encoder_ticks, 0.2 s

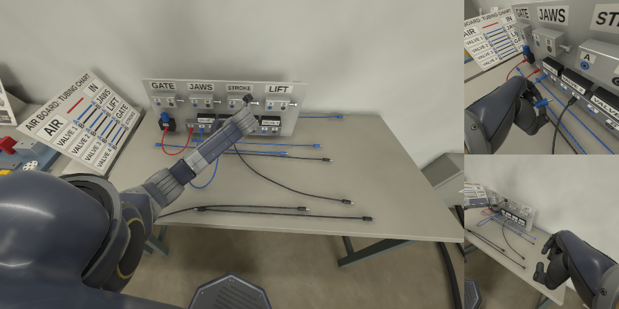R joints 85 85 -43 61 119 -109 -33, 381 -474 1271, 1 45 -90, 82 51 26, 10, tips 17 29 106, 18 64 108, 6 44 74, -10 40 66, -21 39 59. L joints 26 45 -52 80 -9 -102 116, 602 281 982, 43 0 -90, 1 -100 1, 2, tips 18 -34 106, 18 -57 107, 7 -45 63, -10 -43 55, -22 -42 50. Torso joints 656. Base. Head 24 50. Camera 104 30 1513, 59 26 -77, 41 -91 0
3014,3015,1555,2745,3408,809,1678,10,17,29,106,18,64,108,6,44,74,-10,40,66,-21,39,59,2345,2565,1454,2956,1951,884,3368,2,18,-34,106,18,-57,107,7,-45,63,-10,-43,55,-22,-42,50,656,0,0,2048,2321,2616

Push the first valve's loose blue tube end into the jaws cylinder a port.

3014,3016,1555,2745,3408,809,1678,9,17,30,106,18,64,108,6,44,74,-10,40,66,-22,40,59,2380,2595,1481,2944,1951,850,3363,0,19,-43,102,21,-47,102,7,-46,62,-10,-43,55,-22,-43,50,656,0,0,2048,2321,2616
